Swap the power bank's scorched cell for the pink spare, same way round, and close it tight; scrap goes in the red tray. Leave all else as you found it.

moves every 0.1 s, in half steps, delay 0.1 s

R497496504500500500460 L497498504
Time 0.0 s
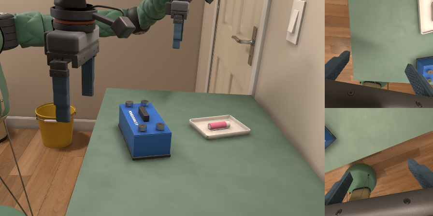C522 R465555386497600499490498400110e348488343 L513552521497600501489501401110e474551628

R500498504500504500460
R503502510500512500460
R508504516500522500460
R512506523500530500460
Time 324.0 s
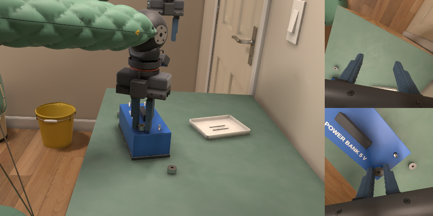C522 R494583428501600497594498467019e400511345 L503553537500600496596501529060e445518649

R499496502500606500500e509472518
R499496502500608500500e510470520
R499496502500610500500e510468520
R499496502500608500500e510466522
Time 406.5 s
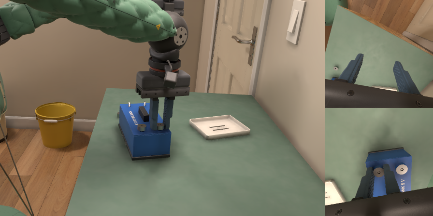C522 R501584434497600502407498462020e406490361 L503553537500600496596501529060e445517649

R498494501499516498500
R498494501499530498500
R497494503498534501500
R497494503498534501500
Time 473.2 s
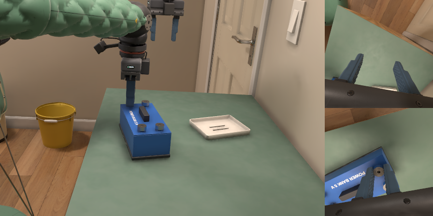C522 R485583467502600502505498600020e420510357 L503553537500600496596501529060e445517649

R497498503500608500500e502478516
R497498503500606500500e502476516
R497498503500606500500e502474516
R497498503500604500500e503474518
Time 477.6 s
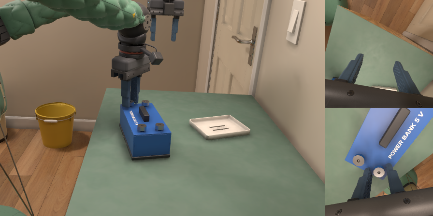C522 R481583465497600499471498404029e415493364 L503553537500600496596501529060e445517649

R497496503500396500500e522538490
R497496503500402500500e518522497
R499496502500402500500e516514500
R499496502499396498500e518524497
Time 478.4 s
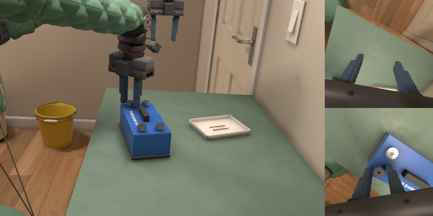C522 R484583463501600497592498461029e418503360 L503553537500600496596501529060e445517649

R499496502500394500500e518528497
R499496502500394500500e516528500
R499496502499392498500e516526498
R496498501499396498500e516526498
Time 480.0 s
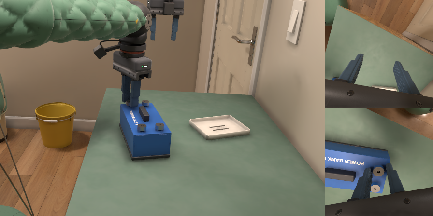C522 R484583468500600503437498577029e422516356 L503553537500600496596501529060e445517649

hold
R499496502
R499496502500500500494
hold
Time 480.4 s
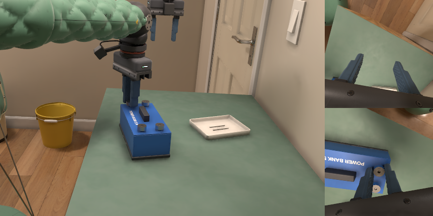C522 R484583468500600503437498577020e422516356 L503553537500600496596501529060e445517649

R498498501500500500494
hold
R499498502499500498494
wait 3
R498496501500524500500
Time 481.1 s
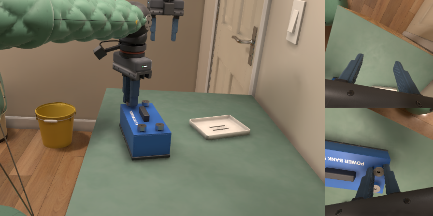C522 R484583468501600503437498577019e422516356 L503553537500600496596501529060e445517649

R496496501500550500500
R497496503500574500500
R497496503500594500500e505486509
R497496503500606500500e505488509
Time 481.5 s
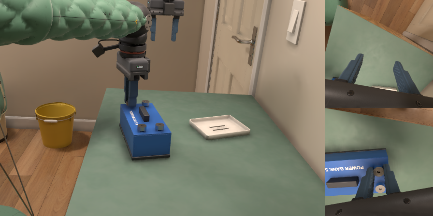C522 R485583467502600503465498594019e421513357 L503553537500600496596501529060e445517649

R499496502500608500500e503484512
R499496502500606500500e504478514
R499496502500608500500e504476514
R499496502500606500500e504476514
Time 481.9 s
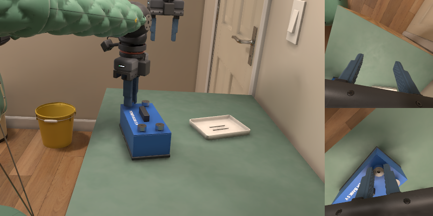C522 R486583466503600501551498586019e419508358 L503553537500600496596501529060e445517649

R499498502500608500500e502476516
R499498502500608500500e503474518
R499498502500606500500e503474518
R499498502500606500500e503472518
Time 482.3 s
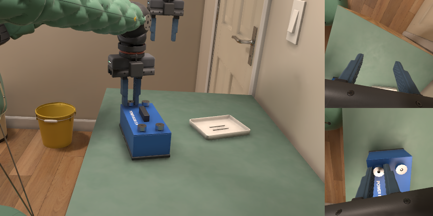C522 R485583464503600499595498532019e418504360 L503553537500600496596501529060e445518649

R499498502500604500500e501472520
R499496502500608500500e502468522
R498496501500608500500e501468525
R498496501500606500504e501464527
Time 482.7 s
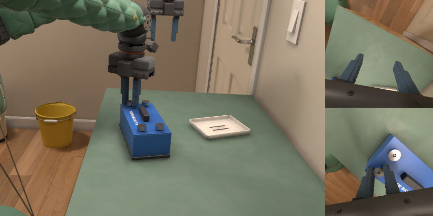C522 R484583463500600497589498454019e416497363 L503553537500600496596501529060e445518649

R499496502498606501500e502464529
R499496502498604501500
R499496502500606500500
R499496502499606498500
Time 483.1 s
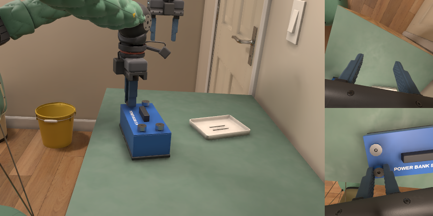C522 R482583464498600498529498404019e414488367 L503553537500600496596501529060e445518649

R497496503500608500500
R497496503500606500500
R497496503500608500500e500454546
R497496503498606501500
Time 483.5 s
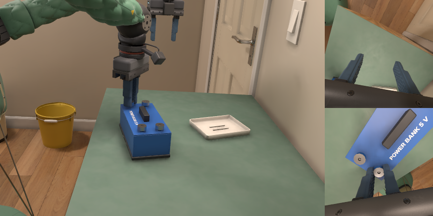C522 R481583465497600500452498412019e410477375 L503553537500600496596501529060e445518649

R497496503498606501500
R497496503500602500500
R497496503500598500500e505476534
R497496503500584500500e516512498
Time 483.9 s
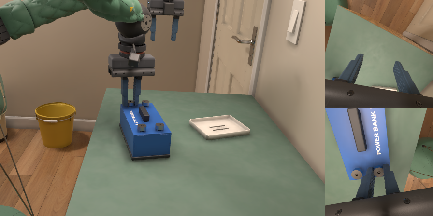C522 R481583467497600502402498481019e407465387 L503553537500600496596501529060e445518649

R497496503500562500500e523532477
R497496503500536500500e522528482
hold
hold
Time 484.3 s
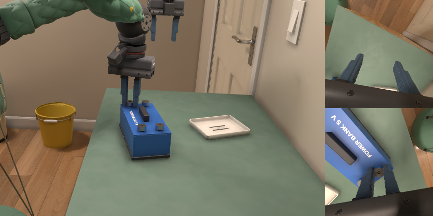C522 R482583467498600502402498519019e408468383 L503553537500600496596501529060e445517649

hold
R499496502500500500514
R499496502500500500510
hold
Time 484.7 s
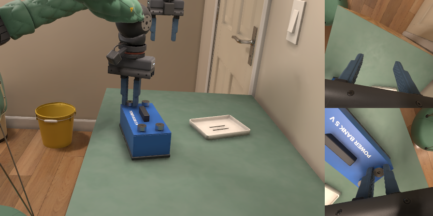C522 R482583467498600502402498521019e408469383 L503553537500600496596501529060e445517649

hold
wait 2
R497496503
R497496503500482500500e524536475
R498496501500458500500e531562452
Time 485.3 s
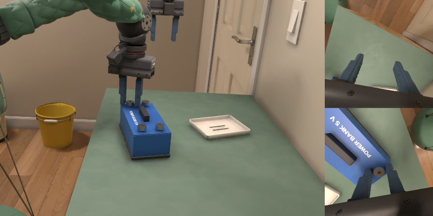C522 R482583468498600503402498521029e408469383 L503553537500600496596501529060e445517649

R499500498500432500500e531564454
R498498501500408500500
R497498503500398500500
R497496503500396500500
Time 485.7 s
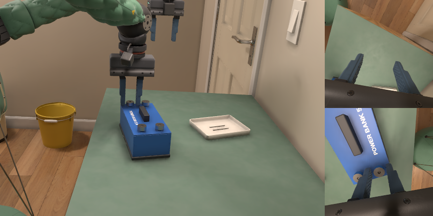C522 R481583467497600501404498472029e412480373 L503553536500600496596501529060e445517649

R497496503500392500500e526552474
R499496502502392499500e524552475
R498498501500396500500e524546481
R498496501500394500500
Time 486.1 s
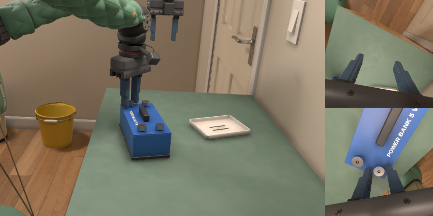C522 R481583465497600500452498412029e414490366 L503553537500600496596501529060e445518649

R499496502500392500500
R499496502500394500500
R499498502500396500500
R498498501500400500500
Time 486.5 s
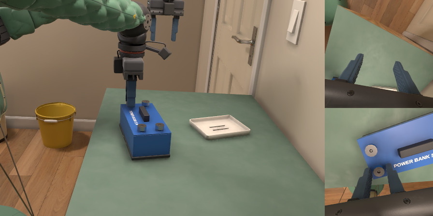C522 R482583464498600498530498405029e416498362 L503553537500600496596501529060e445518649

R498498501500400500500
R497496503500398500500
R497496503500394500500
R498498501499394498500e517532493
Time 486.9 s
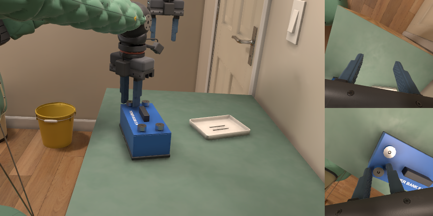C522 R484583463500600497588498452029e418503360 L503553537500600496596501529060e445518649

R498498501499392498500e519534493
R498498501500394500500e518530497
R499496502500396500500e516526500
R499496502500394500500e516526500
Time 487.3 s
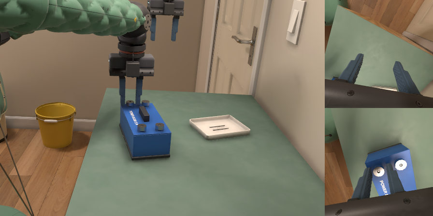C522 R485583464503600498596498529029e420509358 L503553537500600496596501529060e445517649

R499496502500392500500e516524500
R499498502500394500500e516524500
R498498501500392500500e516524500
R496498501500392500500e516522500
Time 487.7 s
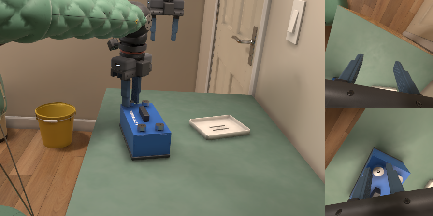C522 R486583466503600501546498589029e421514357 L503553537500600496596501529060e445518649

R497496503499394498500e515522500
R497498503500394500500e515522500
R496498501500408500500e509504504
R498498501500428500500e501476510
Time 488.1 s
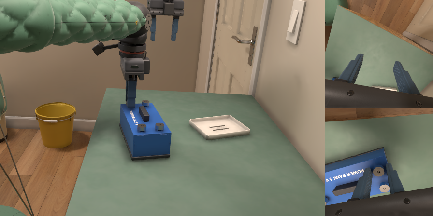C522 R484583467501600503460498592029e422518356 L503553537500600496596501529060e445517649

R497496503500456500500e499470513
R497494503500482500500e505486509
Re508498506
R500498500500500500494
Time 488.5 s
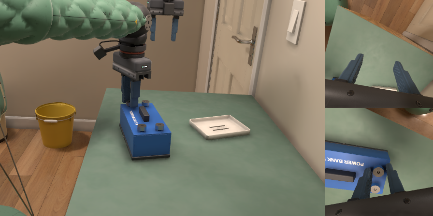C522 R484583468500600503437498578029e421514357 L503553537500600496596501529060e445517649

hold
R499496502500500500494
R497496503500500500494
R499496502499500498494
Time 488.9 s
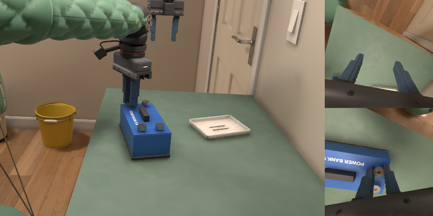C522 R484583468500600503437498577020e421514357 L503553537500600496596501529060e445518649

hold
R498496501500500500494
hold
hold
R496496501500504500500
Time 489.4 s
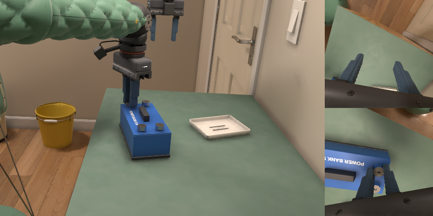C522 R484583468501600503437498577019e421514356 L503553537500600496596501529060e445518649

R497496503500522500500
R496496501500546500500
R496496501500574500500
R496496501500596500500e505484511
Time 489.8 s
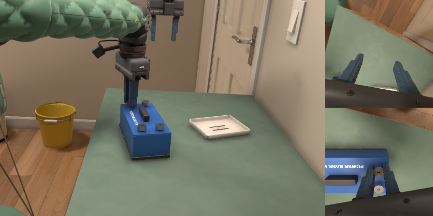C522 R484583467502600503465498594019e420511357 L503553537500600496596501529060e445517649

R497496503500606500500e506484513
R497496503500608500500e504480515
R497496503500606500500e504478515
R497496503500606500500e504476515
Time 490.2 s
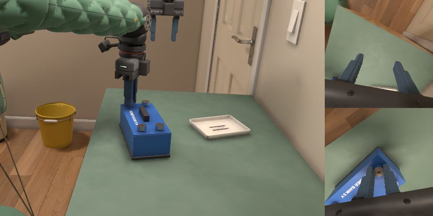C522 R485583466503600501534498594019e419508358 L503553537500600496596501529060e445518649

R497496503500606500500e503474518
R497496503501606502500e503472520
R497496503501608502500e503472520
R499496502500606500500e503470520
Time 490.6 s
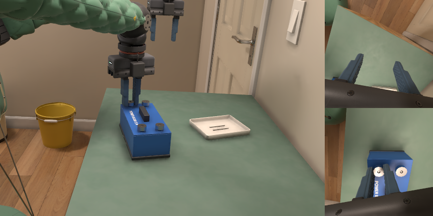C522 R485583464503600499591498541019e417502360 L503553537500600496596501529060e445518649

R499498502500604500500e502468522
R499498502500608500500e502466524
R499498502500606500500e501466527
R499498502500608500500e502464529
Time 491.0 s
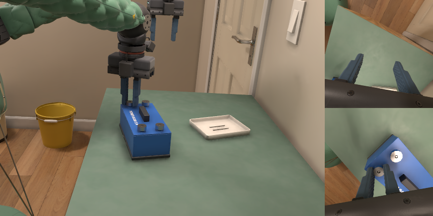C522 R484583463501600497593498463019e416495364 L503553537500600496596501529060e445517649

R499498502500604500500e502462531
R499498502500606500500e501458535
R499498502500608500500e500458537
R499498502498606501500e501456541
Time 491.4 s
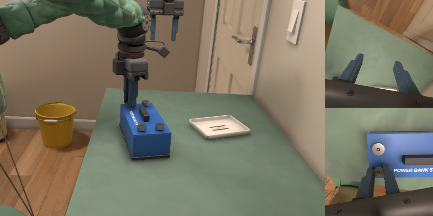C522 R482583463499600498539498408019e413485369 L503553537500600496596501529060e445517649

R499496502498606501500
R499496502500608500500
R499496502499606498500
R499496502499606498500
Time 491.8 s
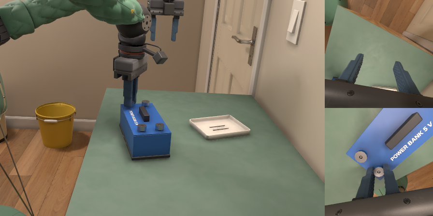C522 R481583465497600500461498408019e410475377 L503553537500600496596501529060e445518649

R499496502500602500500
R499496502500600500500e506476536
R499496502498598501500e513502511
R499496502500596500500e514498513
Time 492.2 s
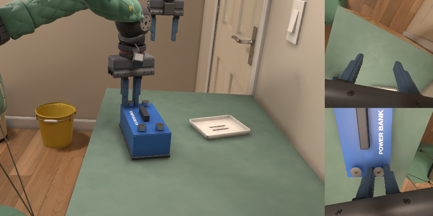C522 R481583467497600502405498469019e407465387 L503553537500600496596501529060e445518649

R499496502500586500500e514496515
R499496502499566498500e520512497
R499494502499544498500e519522487
hold
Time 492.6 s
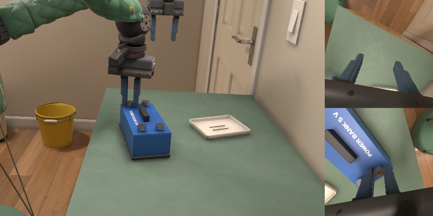C522 R482583468498600503401498517019e407465387 L503553537500600496596501529060e445517649

R499494502500504500500
hold
R499494502500498500514
R499496502500498500510e518512497
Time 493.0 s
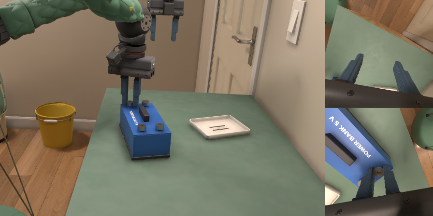C522 R482583468498600503402498521019e407466386 L503553537500600496596501529060e445517649

Re520520490
hold
hold
Re518514497
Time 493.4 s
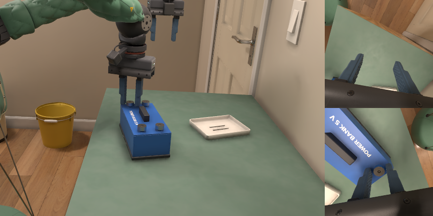C522 R482583468498600503402498520029e408468384 L503553537500600496596501529060e445517649

Re522524488
R499496502500486500500e527546468
R498498501500464500500e531564452
R498498499500438500500e531564454
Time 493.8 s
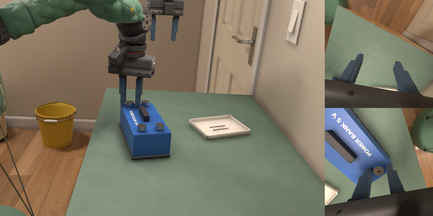C522 R482583468498600503401498512029e409472380 L503553537500600496596501529060e445517649

R496498501500414500500e528554467
R497498503500396500500e528552472
R497498503500394500500e526552474
R499496502500394500500e525548477
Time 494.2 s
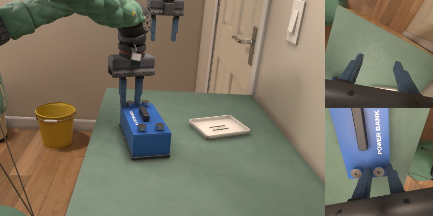C522 R481583466497600501420498440029e413487368 L503553537500600496596501529060e445518649

R498496501500394500500e524544481
R498496501500392500500e524542483
R497498503500394500500e523540485
R497498503500396500500e522538488
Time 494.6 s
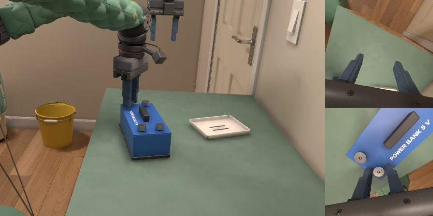C522 R481583465497600499477498403029e415493364 L503553537500600496596501529060e445517649

R499496502500400500500e516520498
R499496502500400500500
R496496501500398500500
R498498501500394500500
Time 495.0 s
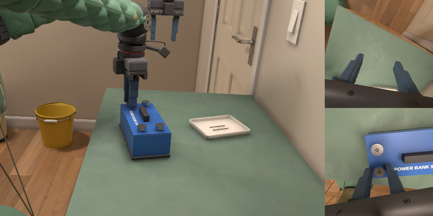C522 R482583464499600497550498414029e417498362 L503553537500600496596501529060e445517649

R499498502500394500500e519534493
R499498502500392500500e521536494
R498498501500392500500e519532495
R499496502499394498500e517526495
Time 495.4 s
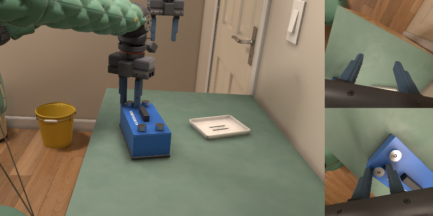C522 R484583463501600497597499476029e419505359 L503553537500600496596501529060e445518649

R497496503499394498500e518528497
R497498503500396500500e516526498
R499498502500394500500e516526498
R498498501500394500500e516526500
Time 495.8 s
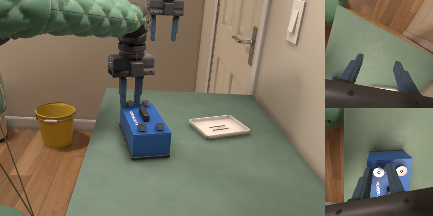C522 R485583465503600499585498553029e420510357 L503553537500600496596501529060e445517649

R498496501500396500500e515522500
R498496501500392500500e515522500
R497496503500396500500e515522500
R497496503500394500500e515522500
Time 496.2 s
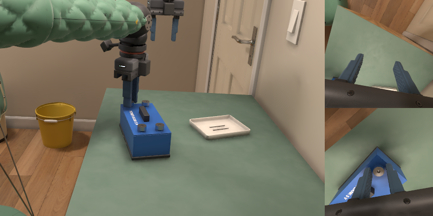C522 R485583466502600501521498598029e422515356 L503553537500600496596501529060e445517649

R498496501500394500500e513522501
R498498501500402500500e509508502
R496498501500426500500e504488507
R497496503500450500500e505484509
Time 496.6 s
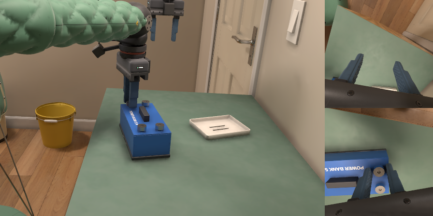C522 R484583468501600503450498587029e422518355 L503553537500600496596501529060e445518649

R497496503500476500500
R499496502
hold
R498498501500502500471
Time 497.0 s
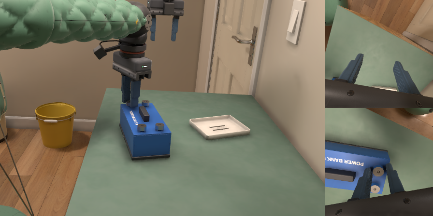C522 R484583468500600503437498577029e422516356 L503553537500600496596501529060e445518649

hold
hold
hold
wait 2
R499496502500520500500
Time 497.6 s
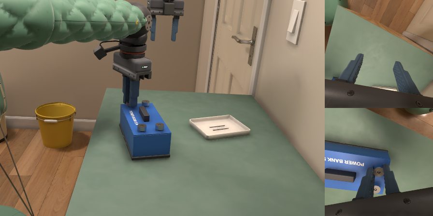C522 R484583468500600503437498578018e422516356 L503553537500600496596501529060e445518649

R499496502500546500500
R499496502499572498500e506490507
R499496502499590498500e505488509
R499496502500600500500e503482512
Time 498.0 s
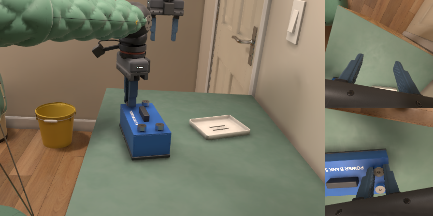C522 R484583467501600503464498593018e421514356 L503553537500600496596501529060e445517649

R499496502500600500500e503480512
R499496502500602500500e503480512
R499496502500602500500e504480514
R499496502500602500500e504480514
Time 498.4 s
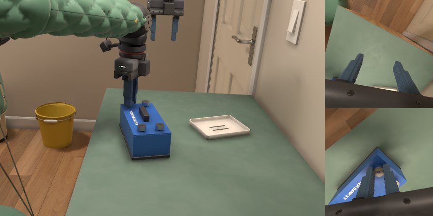C522 R485583466503600501538498592018e420510358 L503553537500600496596501529060e445517649

R499496502500602500500e504478515
R499496502500602500500e504476515
R499496502500598500500e505476517
R499496502500582500500e504480515
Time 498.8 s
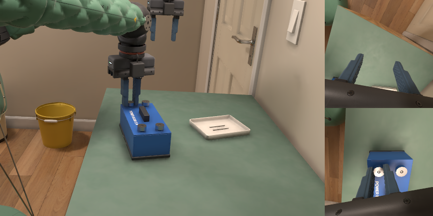C522 R485583464503600499592498540018e418505359 L503553537500600496596501529060e445517649

R499494502500558500500e506486513
R499494502500530500500e509494510
hold
R499494502500502500500
